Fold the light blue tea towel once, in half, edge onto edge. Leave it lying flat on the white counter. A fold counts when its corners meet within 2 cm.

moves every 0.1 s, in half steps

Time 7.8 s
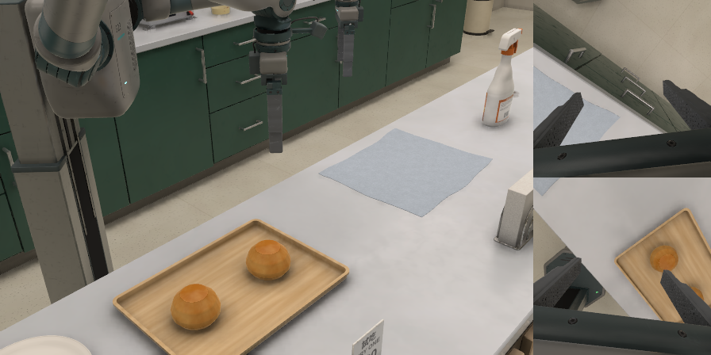C529 R500616507500600500499500400128e437520456 L551628642500600500501500600128e493578701

R497498501 L497498501
hold
R499496497
R498494493501502498500
R500492487
R500490481499504496500
R502488475500504494500
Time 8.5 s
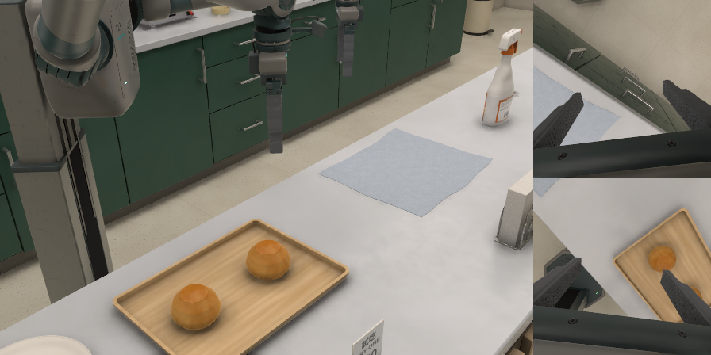C529 R500615505501600500498500400128e436521454 L551627642500600500501500600128e493578701

R503484467500506494500e477504486
R505482461503506492500e470506482
R504480457503508492500
R502480450503510491500
R501478446501510490500
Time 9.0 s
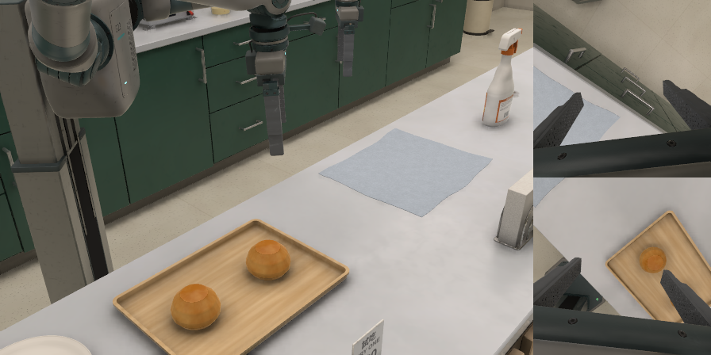C529 R501612498506600502494502400128e428523450 L551627642500600500501500600128e493578701

R501480441503510491500e455520472
R500480439504510489500e453522471
R498482436504512489500e449528468
R497484434504512489500e448536466
R495486433506512487500e448542466
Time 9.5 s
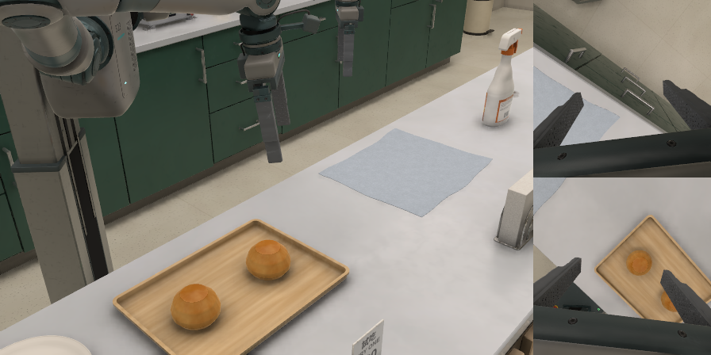C529 R502608484514599504486506401128e417529442 L551627642500600500501500600128e493578701

R495490433506510487500e448548466
R495494433508510488500e450554466
R494500437508510488500e454562468
R495504439510510489500e456568468
R497510446510508489500e462574470
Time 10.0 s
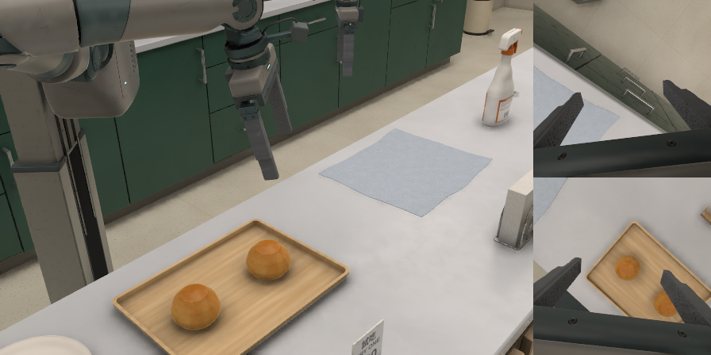C529 R501608470524597509480514403128e405542435 L551627642500600500501500600128e493578701

R499516453512506489500e469578473
R503522459512504489500e475586475
R507528466512504489500e484590478
R513532475512502489500
R518534483512500489500e501594485
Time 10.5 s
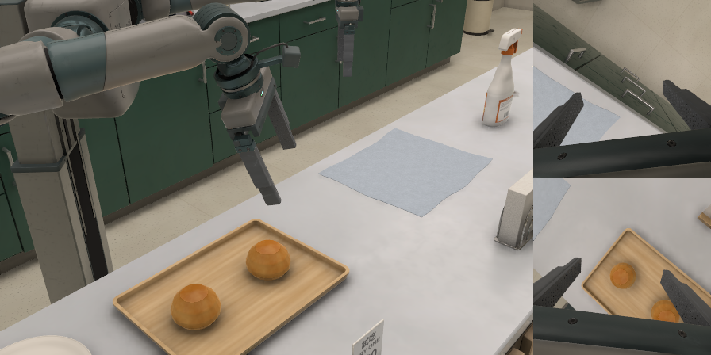C529 R502612461531594516478524405128e399561429 L551627642500600500501500600128e493578701

R526538492514498490500e512596489
R536540499515496488500e527602494
R546540507515496488500e537608498
R556542515515494488500e551610505
R566540522514492490500e568610512
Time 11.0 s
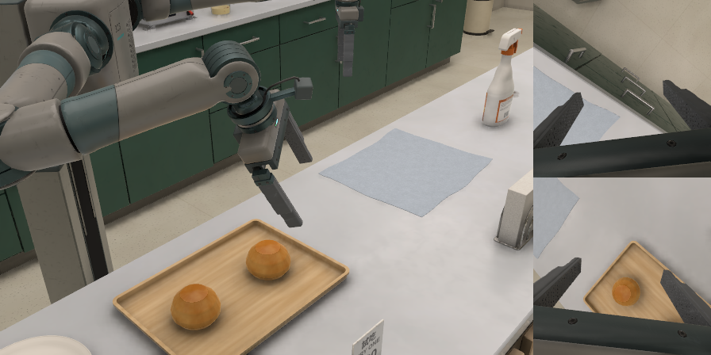C529 R511621460538588528483537409128e403581428 L551627642500600500501500600128e493578701

R578538531514492490500e580604519
R590536541512490489500e592598527
R597532550510488489500e599586533
R602526560510486491500e609574541
R607520570507486492500e617560548
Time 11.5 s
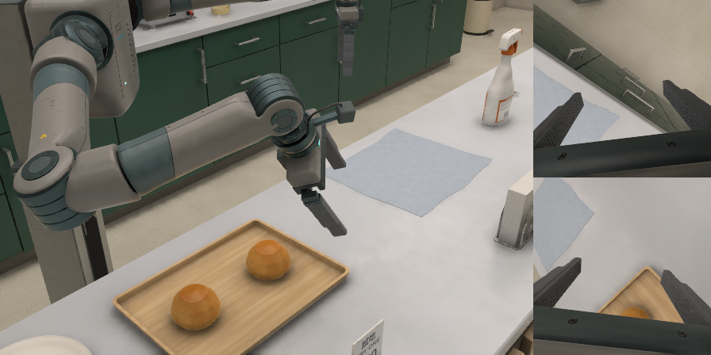C529 R530629468541582539493546411128e421600433 L551627642500600500501500600128e493578701

R610514581505486491500e623546554
R612508593503484492500e626528559
R612502601503484492500e626520565
R609494608500484494500e626504570
R603488613497486495500e624494576
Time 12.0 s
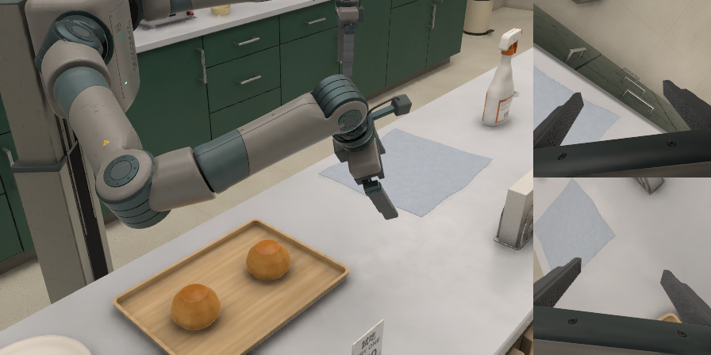C529 R553631486540579547505549413128e446606445 L551627642500600500501500600128e493578701

R598482617493486496500e621480579
R589480619491486497500e616470581
R577478615489486501500e609460583
R564480606486488504500e601452582
R548482594482490509500e591444581
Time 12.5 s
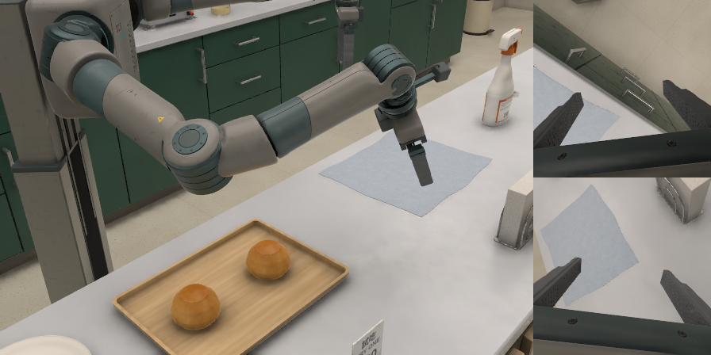C529 R572628509535582546514544411128e469600460 L551627642500600500501500600128e493578701

R532486580479490512500e579440577
R518490565476492515500e567436571
R504494546473496518500e558436566
R493496527472498520500e546436558
R486498510474502521500e540440551
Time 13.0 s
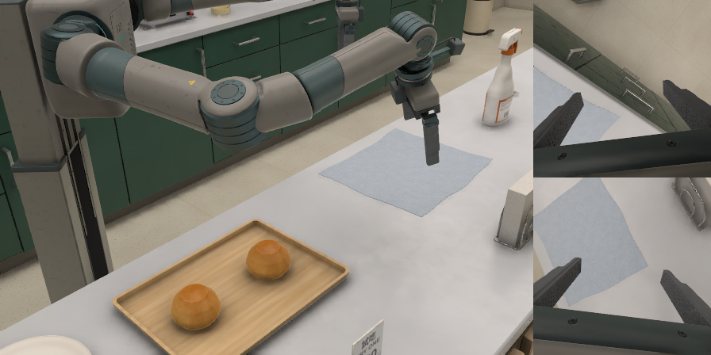C529 R576627522523592533515530406128e483587473 L551627642500600500501500600128e493578701

R480496497474504521500e532444544
R479494489475504519500e528452543
R478492484475506519500e524454542
R477490480477506518500e520456536
R477488480480506516500e520462536
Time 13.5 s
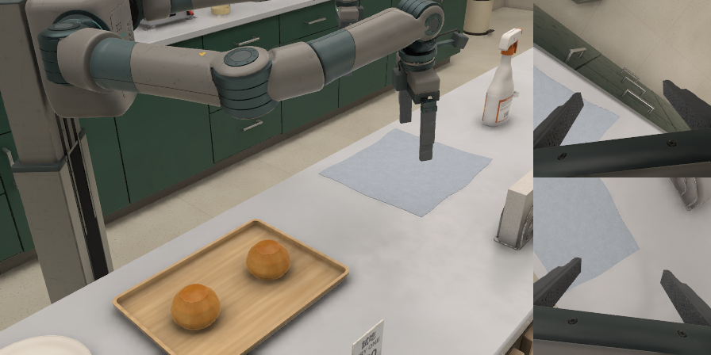C529 R573627520510598515508515401128e487576480 L551627642500600500501500600128e493578701

R480486478481506513500e517468531
R483484482484506511500e513470530
R485484482484506509500e512472527
R487486483487506506500e513476523
R487488487490504505500
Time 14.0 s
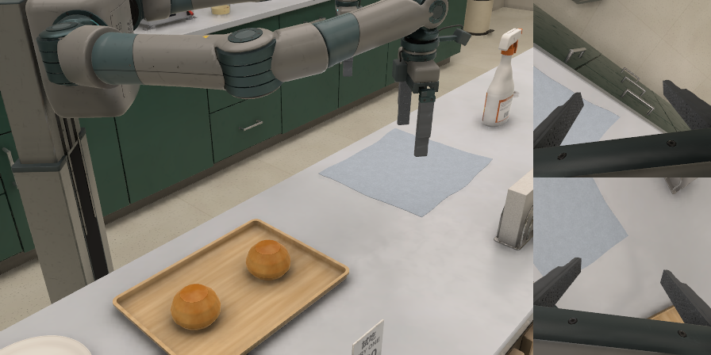C529 R570624516502600503503503400128e489570484 L551627642500600500501500600128e493578701

R491490490492504504500
R494494494
hold
R496496499
hold
hold
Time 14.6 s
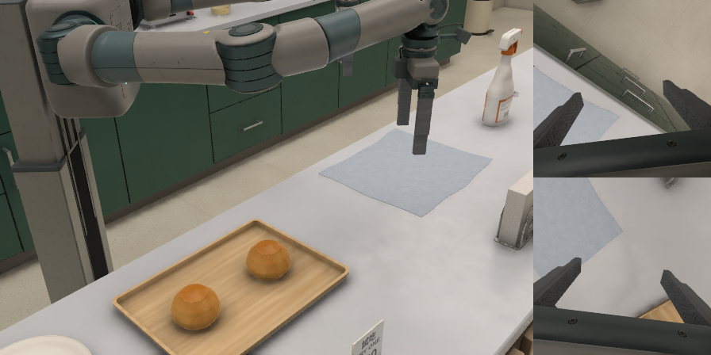C529 R569623514500600500501500400128e489568485 L551627642500600500501500600128e493578701

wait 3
R496496501
R493496502
hold
R496496501
hold
hold
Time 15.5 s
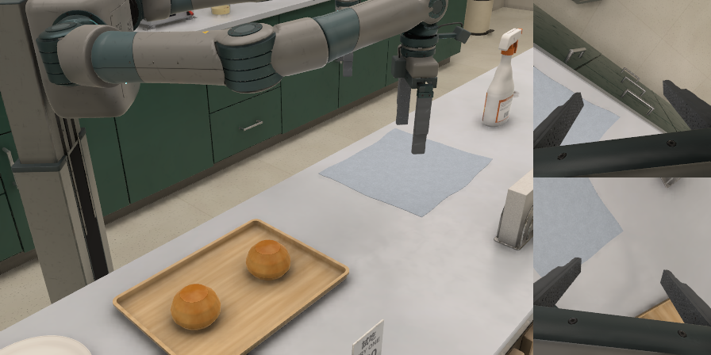C529 R569623514500600500501500400128e489568484 L551627642500600500501500600128e493578701

hold
R499504502500500500488 L495500490500488500488e503490492
R503510503500500500476e506504515 L491504478500476500476e506482487
R508520503e515510524 L483508456500464500500e511486480
R512528502500500500488 L476516439500458500488
R516538501 L472520421500454500500
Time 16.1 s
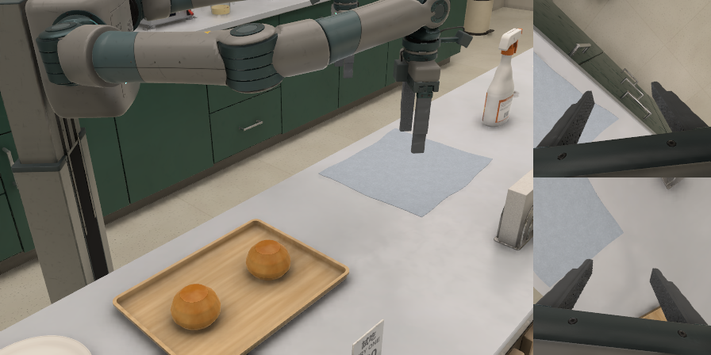C529 R570625515500600500501500400092e490569486 L549629636500600500484500599092e494576699

R518546502500500500488 L468524407500452500488
R520552504 L467528398500452500500
R518554504498500499488 L465532397500452500488
R518554504 L465534397498450499500
R516554503500500500489 L464534399498450499489
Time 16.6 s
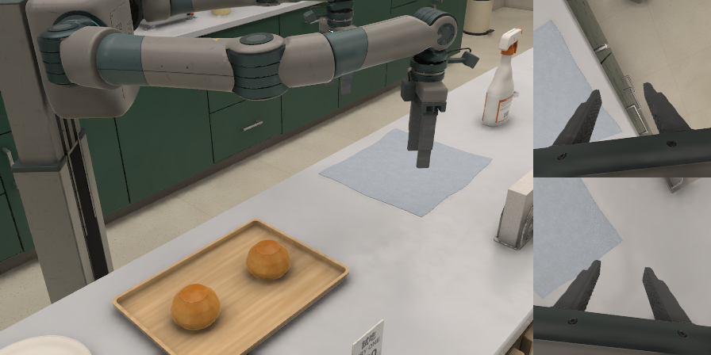C529 R574636515499600500501500400068e493574490 L543635616500600501451499587068e498579688

R513552504 L465536397498450499500
R511554504500498500488 L464538399500452500488
R509556503 L466542400500452500500
R509556503499500497488 L465544402500452500488
R508556503 L467548404498452499500
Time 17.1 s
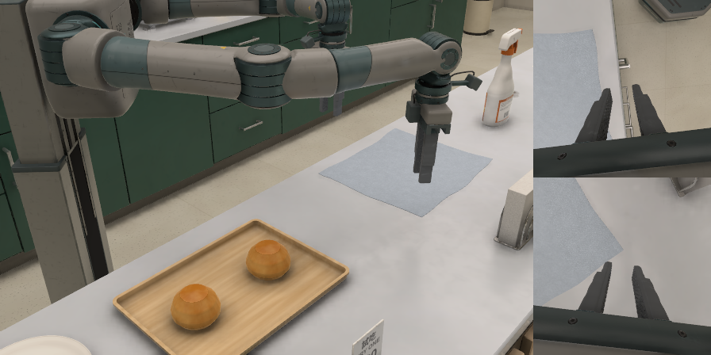C529 R578648516499600500502500400033e495580495 L536644595500600501424499565033e502584672

R508554503501500498495 L466554406498450499495
R505556504 L469560411499450497500
R505556504 L471562416501450498500
R503552503498500499500 L474564426500452500500
R501546503 L477562437498452499500
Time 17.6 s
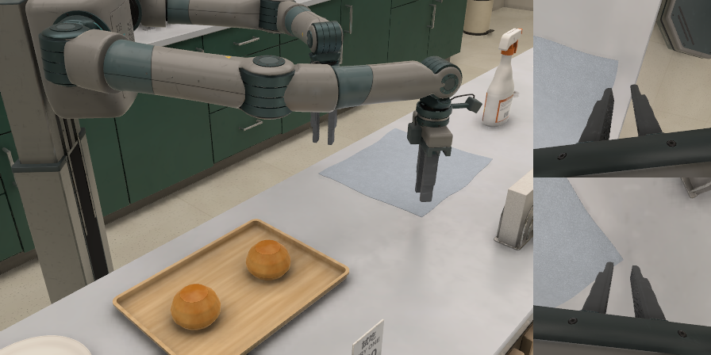C529 R580660516499600500502500400028e496587499 L530656577500600501406500535028e503591657

R499538502 L482558454498452499500
R497530503 L486550466499452497500
R497522503 L491540478498458499500
R497514503 L492528485500464500500
R497506501 L496516494500476500500
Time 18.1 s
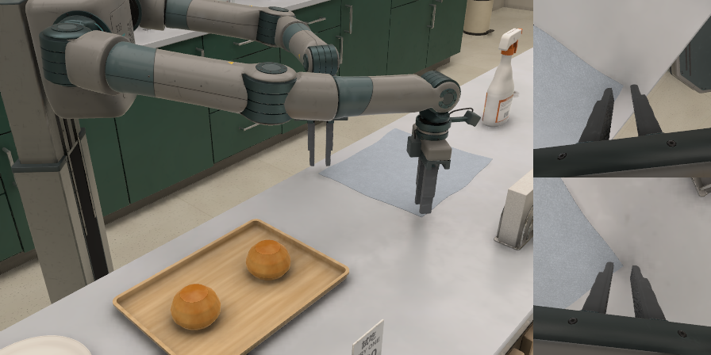C529 R580667516500600500502500400028e496590501 L528666569500600500400500504028e502598650

hold
hold
L497498501
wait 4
R495496503 L495496503
L494496504
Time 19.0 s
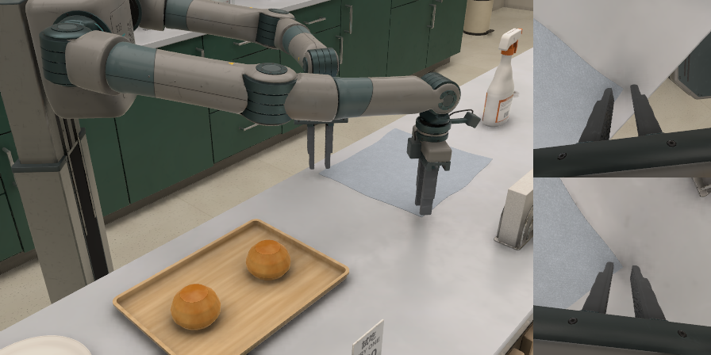C529 R580667516500600500502500400028e496590501 L528667569500600501400500498028e501599649

hold
R495496503
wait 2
R495498503
R495502503 L499502502
R495506503 L499506502
R497510503 L499512502498500499500
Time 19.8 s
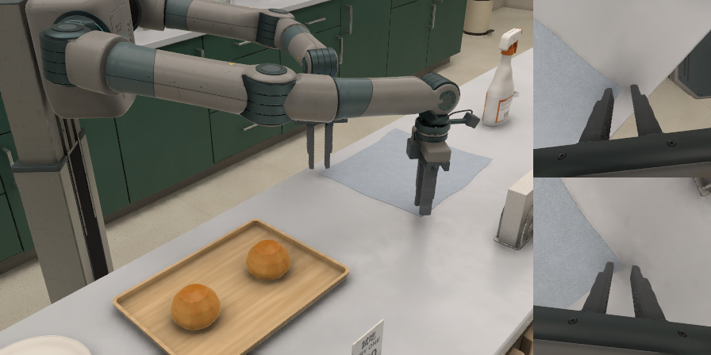C529 R580668516500600500502500400028e496591501 L527668569500600501400500498028e501599650

R497512503 L500512500
R497512503 L499512502
R496512501 L499512502
R496512501 L499514502
R495512503 L497514501
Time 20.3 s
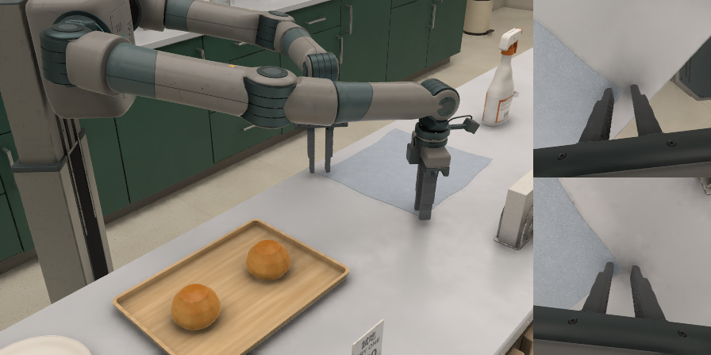C529 R580671516500600500502500400028e496592502 L528671569500600500400500498028e501601650

R497510503 L497514501
R497510503 L497512501
R495496503 L497498501
hold
hold
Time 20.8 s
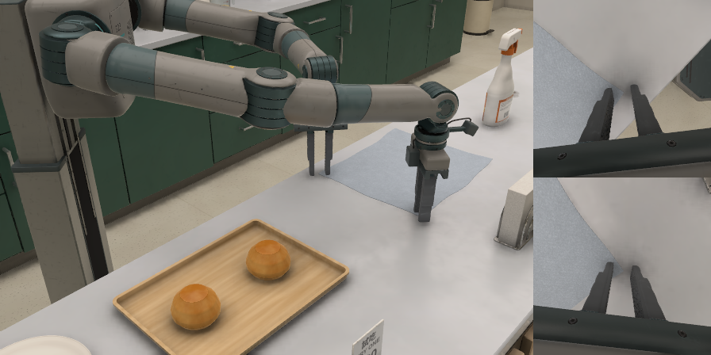C529 R580672516500600500502500400028e496593502 L528672569500600500400500498028e501602650

hold
hold
hold
R497498501
R497502501 L499502504
R497506503 L499506504
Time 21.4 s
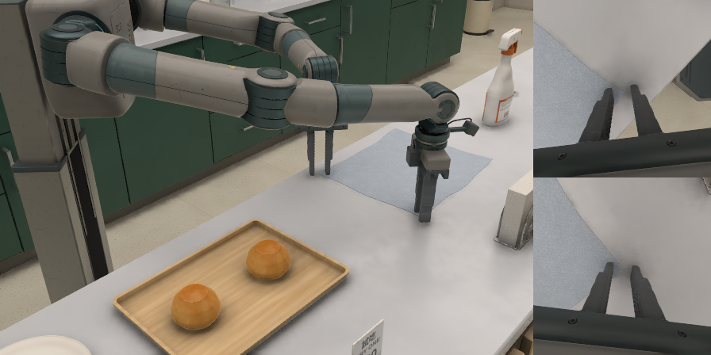C529 R580672516500600500502500400028e496593502 L528672569500600500400500498028e501602650

R495506503
R495506503500502500500 L497506501
hold
hold
R495506503500500500500
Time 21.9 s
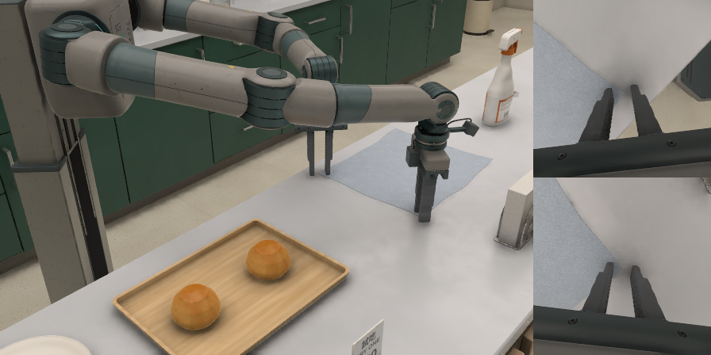C529 R580672516500600500501500400028e496593502 L528672569501600500400501498028e501602650

hold
hold
hold
R496506505 L501506503
R495506509500500500486 L503506503499502502486
R496506513 L508506503
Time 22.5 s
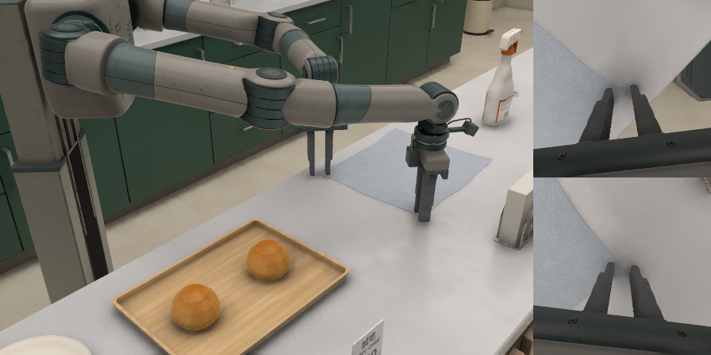C529 R580672517500600501502501400014e496593502 L528672569501600500400501498024e501602650

R496506511497500501486 L511506504500500500476
R496506513 L511506504
R497506509 L509506503
R497506508500500500500
R496506505
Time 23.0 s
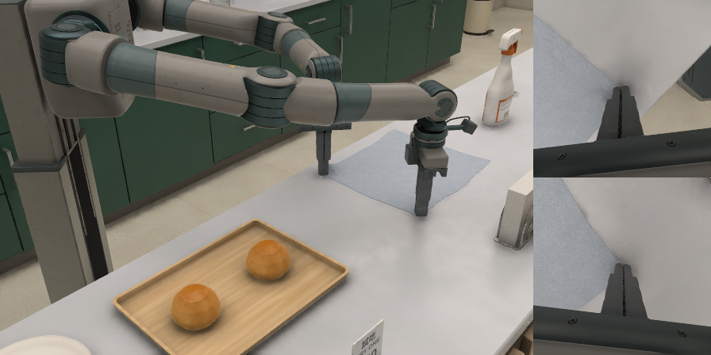C529 R580672519500600500502500400001e497593504 L530672569501600500400501498001e501602649

hold
hold
hold
R487502494 L492502493
R476498483 L480498483
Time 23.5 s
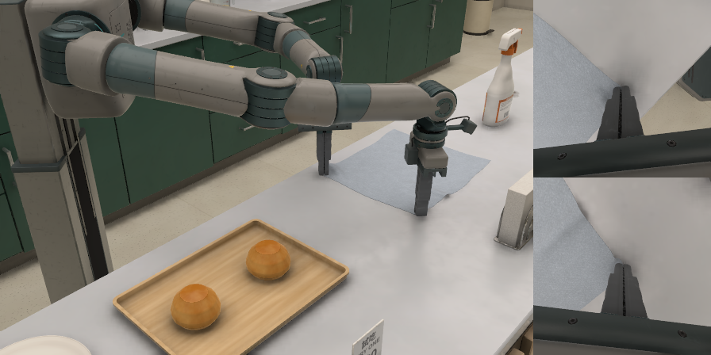C529 R580672518500600500502500400001e496593503 L530672568501600500400501498001e501602649

R458494463 L462492462
R441490444 L443490445
R427488429 L429488430
R419488422500500500500 L421490423
R417490419 L419492420499500502500
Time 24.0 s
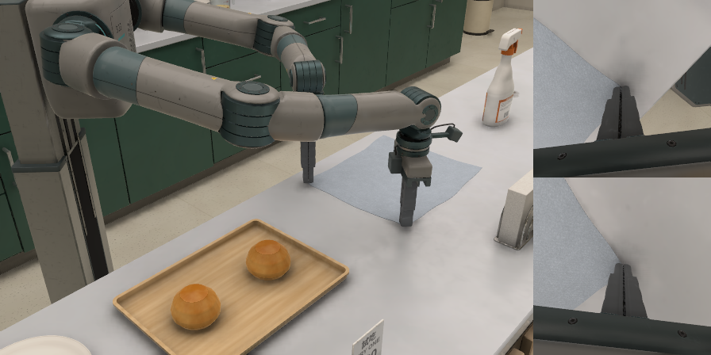C529 R568671506501600500502500400001e488592482 L518671556501600500400501498001e500602641

R417494419 L419494420
R417492419 L419494420
R421488423 L422490423
R441472444 L443474443
R467456472499502502500 L468456470500498500500
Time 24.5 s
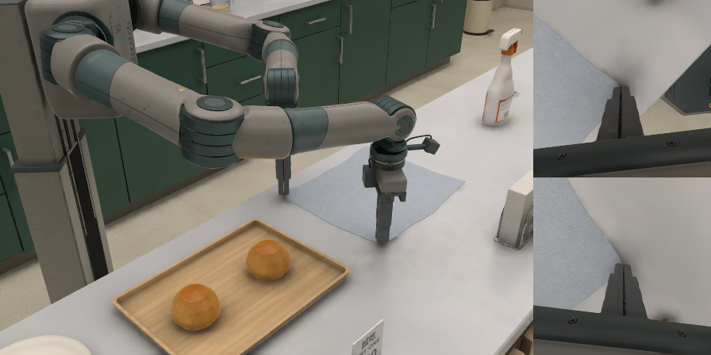C529 R553669491501600500502500400001e473591462 L504669541500600500400500498001e497602626

R497438503499512502500 L497438501500488500500
R517428525500524500500 L516430522500476500500
R530422537501536498500 L530422536499466502500
R536420544500542494500 L537420542500460500500
R541420548501544490500 L542422546500456500500
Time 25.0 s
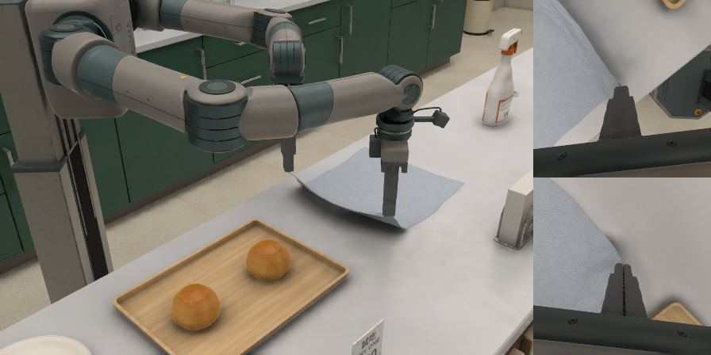C529 R557654496502600500481500402001e476585464 L508654545500600500402500479000e499594629

R546424551503544486500 L546426551500454500500
R550430557503544484500 L551432555500454500500
R555436561506544481500 L555436561500456500500
R558444566506544481500 L559444562500456500500
R560452567508544482500 L562450565500456500500e509454547
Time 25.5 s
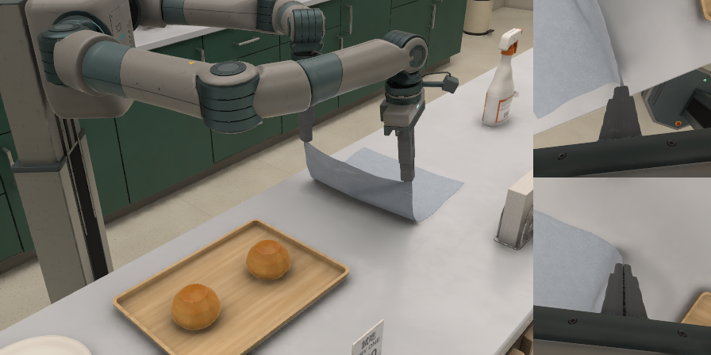C529 R567642506513599501455506411001e481579470 L518642555500600499412499452000e502587638

R562460572508544482500e537486554 L564460568500456500500e507460547
R564468572510544484500 L567468571500456500500e506468544
R566478575510544484500 L568478574500454500500e505482542
R567488577511544485500 L567488575500454500500
R567500577513544485500 L568500574501456498500
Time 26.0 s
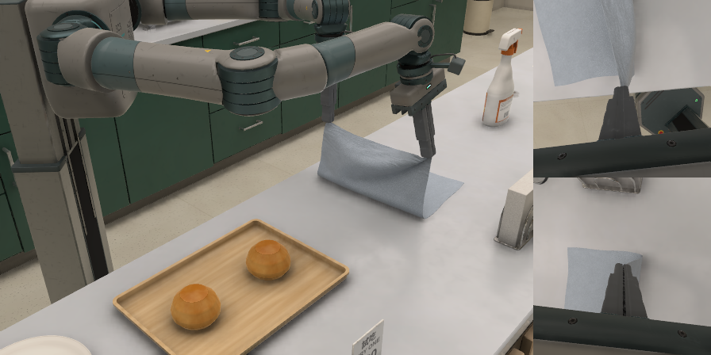C529 R583636522525597502429519433001e488577482 L534636571499600499435499424000e503580649

R566506573513542485500 L567508571501456498500
R555512563513540487500 L555514561501456498500
R541514548513538487500 L543516548500460500500
R523510531510526491500 L524510529500472500500
R510504514
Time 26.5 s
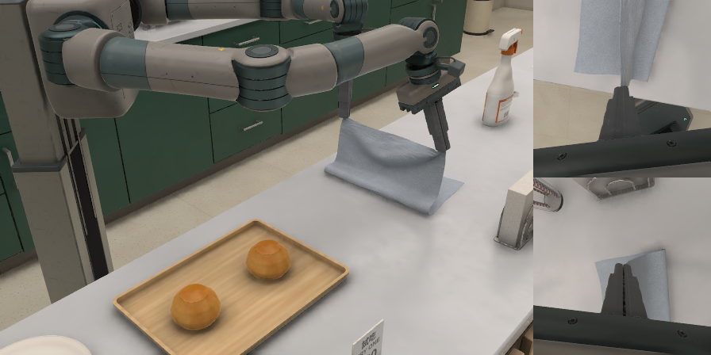C529 R593639532532595502416529454000e494580493 L544639580499600499456499410000e503581655

L503500505
R497496503501502498500
R497496503
hold
hold
